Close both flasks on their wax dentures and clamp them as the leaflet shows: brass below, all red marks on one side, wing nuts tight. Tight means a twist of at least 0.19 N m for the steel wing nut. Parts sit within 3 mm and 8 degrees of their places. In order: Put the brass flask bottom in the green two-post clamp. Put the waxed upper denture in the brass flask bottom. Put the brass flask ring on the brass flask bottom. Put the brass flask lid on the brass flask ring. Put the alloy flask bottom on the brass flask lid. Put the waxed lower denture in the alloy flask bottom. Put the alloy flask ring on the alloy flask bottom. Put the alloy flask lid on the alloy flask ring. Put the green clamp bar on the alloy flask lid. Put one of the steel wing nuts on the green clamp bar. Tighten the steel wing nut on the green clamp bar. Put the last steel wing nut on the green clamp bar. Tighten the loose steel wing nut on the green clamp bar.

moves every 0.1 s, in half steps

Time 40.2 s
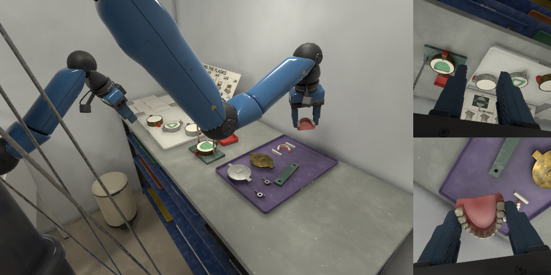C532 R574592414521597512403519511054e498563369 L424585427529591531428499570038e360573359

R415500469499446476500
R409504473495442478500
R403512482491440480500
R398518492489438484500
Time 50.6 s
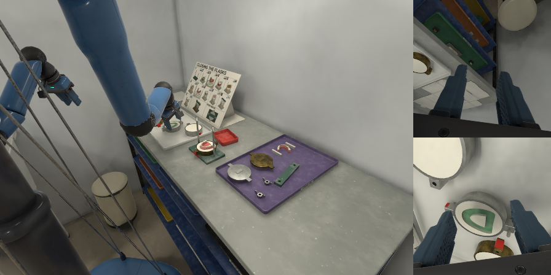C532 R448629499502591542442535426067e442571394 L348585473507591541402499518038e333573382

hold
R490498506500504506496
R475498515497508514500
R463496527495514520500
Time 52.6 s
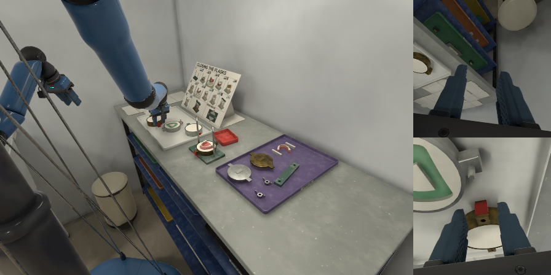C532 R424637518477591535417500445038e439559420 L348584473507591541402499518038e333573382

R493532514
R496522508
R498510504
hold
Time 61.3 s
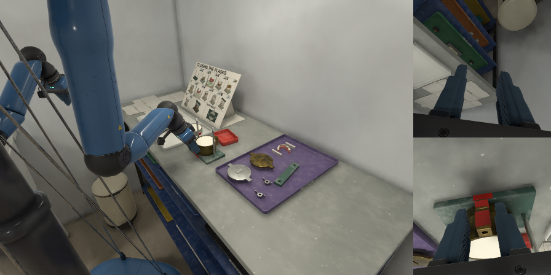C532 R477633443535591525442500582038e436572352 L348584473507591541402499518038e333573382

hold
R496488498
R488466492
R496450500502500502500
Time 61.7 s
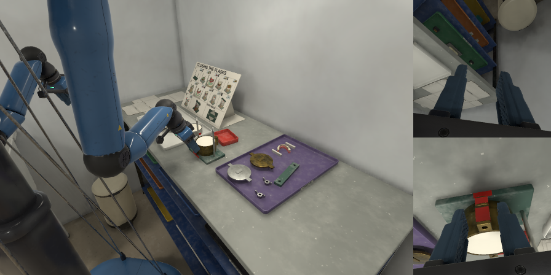C532 R476629443535590525442500582037e435571351 L348584473507591541402499518038e333573382

R521442523504498506500
R548446544506498508500
R568460559506498510500
R582472563506498512500
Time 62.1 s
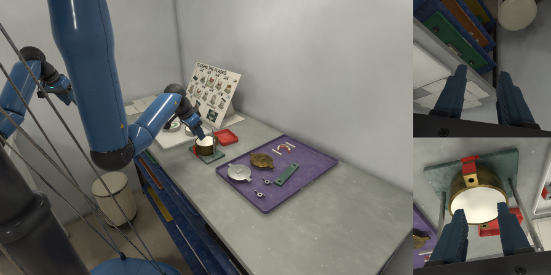C532 R485618451529591529441493581037e437573361 L348584473507591541402499518038e333573382

R592476558506498510500
R599482540504500504500
R603490520
R606498500500500496500
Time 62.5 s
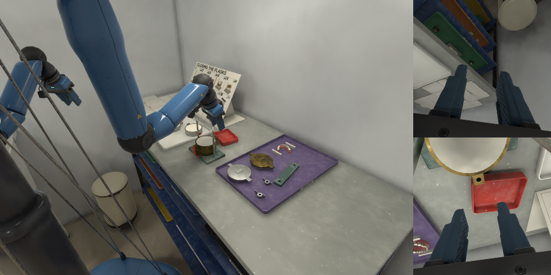C532 R507615461524592531441488580037e446573378 L348584473507591541402499518038e333573382

R605506482496502496500
R598516462490502500500
R590524445484502505500
R577532429479502513500
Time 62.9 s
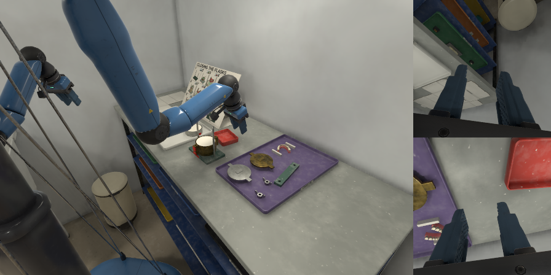C532 R529618453523594525442493581037e457571385 L348584473507591541402499518038e333573382

R561536416475500521500
R551538412473500523500
R547538412473502525500
R537538427479502521500
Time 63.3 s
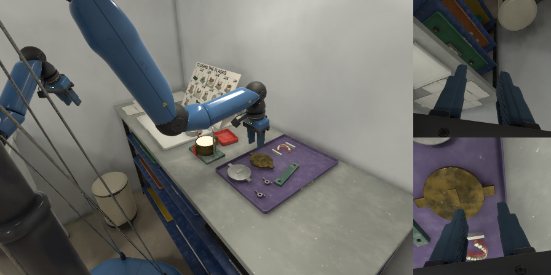C532 R542627434506600506443498582037e470567389 L348584473507591541402499518038e333573382

R522536455488500512500
R509528478492500506500
R502512494
R500502500
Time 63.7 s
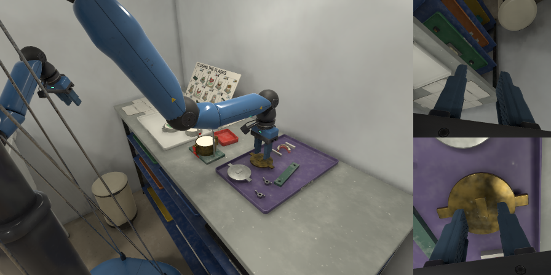C532 R545633428499600499443500582037e476564390 L348584473507591541402499518038e333573382

hold
hold
R500512500500500500490
R500524500
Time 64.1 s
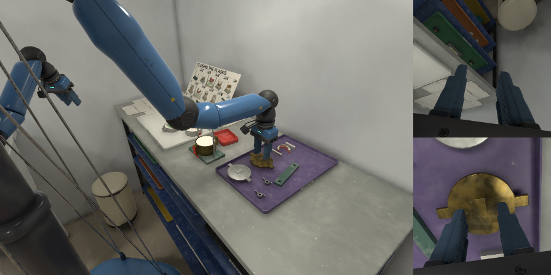C532 R545634428500600499443500582037e476564390 L348584473507591541402499518038e333573382

R502526500
R502520500
R500510500
R498502500
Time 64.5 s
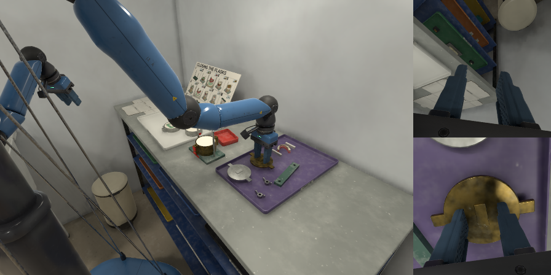C532 R546638428499600499443500582037e477564391 L348584473507591541402499518038e333573382

hold
R498502498500500500500
hold
hold
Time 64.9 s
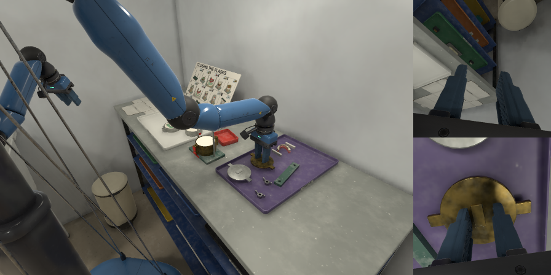C532 R545638428500600500443500582027e477564390 L348584473507591541402499518038e333573382

R500502500500500500472
hold
hold
hold
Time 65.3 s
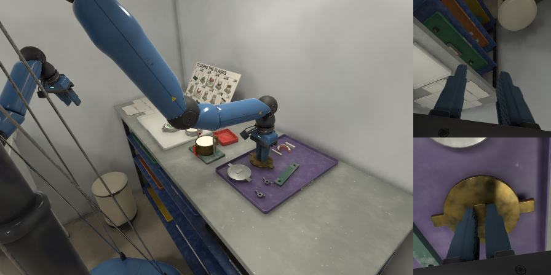C532 R546638428500600500443500582013e477564390 L348584473507591541402499518038e333573382

R498492500
R498476500
R502460500
R502456500
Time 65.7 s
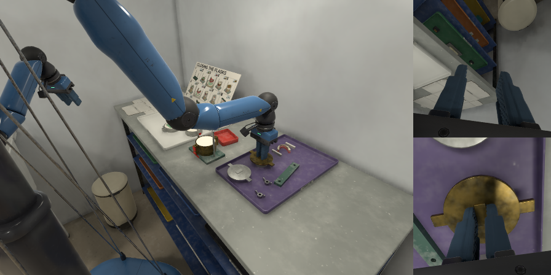C532 R546634428500600500443500582013e476565390 L348584473507591541402499518038e333574382

R500462500
hold
hold
hold
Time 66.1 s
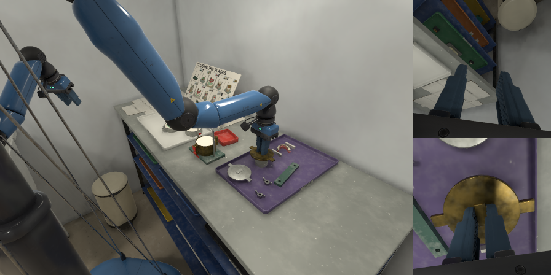C532 R545629428500600500443500582013e475565390 L348584473507591541402499518038e333574382

hold
R493492514504494496500
R485488531508486490500
R476484551513478482500
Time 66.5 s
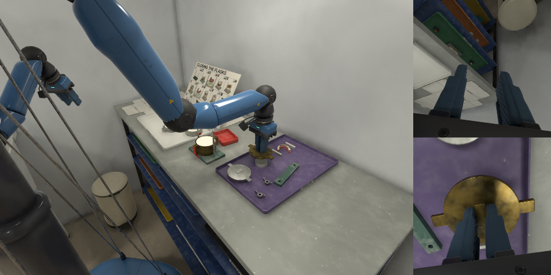C532 R544629431503600503439500579013e473566389 L348584473507591541402499518038e333574382

R472480565517472479500
R469478571517468477500
R469478573515468475500
R465478573513466472500
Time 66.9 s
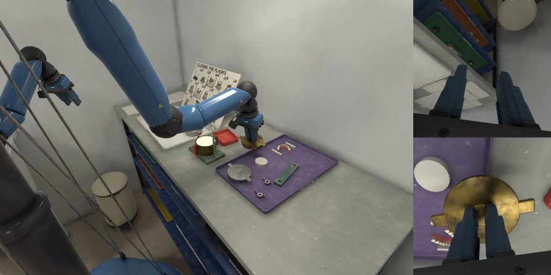C532 R538624447519597517422504563013e463569388 L348584473507591541402499518038e333574382

R455478570511462472500
R438478560507454476500
R420480547499446480500
R409482535493442484500
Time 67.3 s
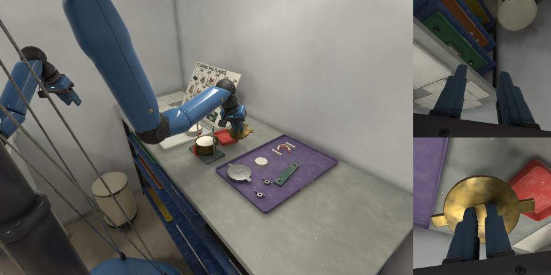C532 R524620460528591530407518533013e453572384 L348584473507591541402499518038e333574382

R403484522488442488500
R404490504484444493500
R406496488478448499500
R415500469474454503500
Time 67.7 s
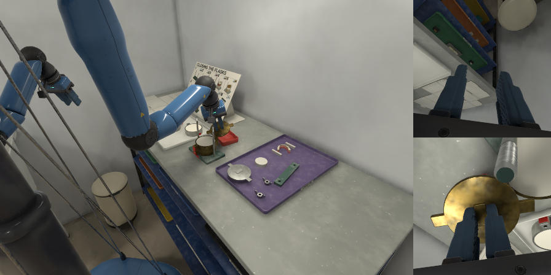C532 R503618462520594529404525488013e446573379 L348584473507591541402499518038e333574382

R424504455472460507500
R426506445472464511500
R430506445471466513500
R438506448471468515500
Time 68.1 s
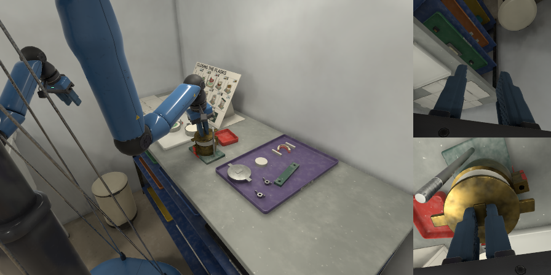C532 R486620451508599513411513456013e443574375 L348584473507591541402499518038e333574382

R455504460475470515500
R502506494484480509500
R543506528492492504500
R547506532
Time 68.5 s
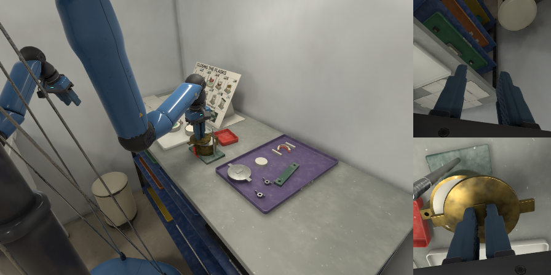C532 R485621449500600500418500442013e446573380 L348584473507591541402499518038e333573382

R529506519
R514502507
hold
hold
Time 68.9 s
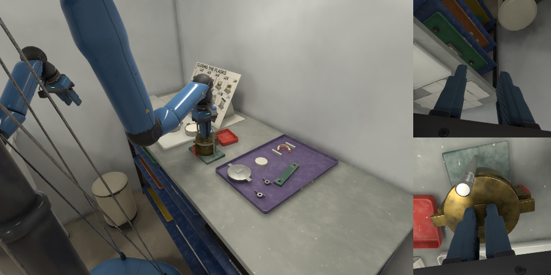C532 R489622452500600500418500442013e449572384 L348584473507591541402499518038e333574382

hold
hold
hold
R500500502
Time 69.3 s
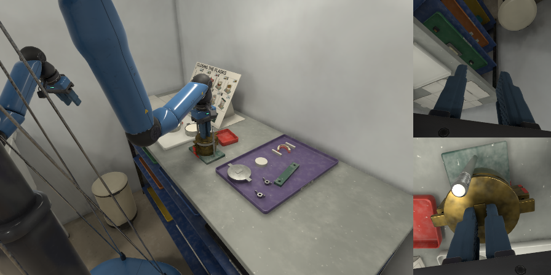C532 R489622452500600500418500442013e448573384 L348584473507591541402499518038e333573382

hold
hold
hold
R498500500
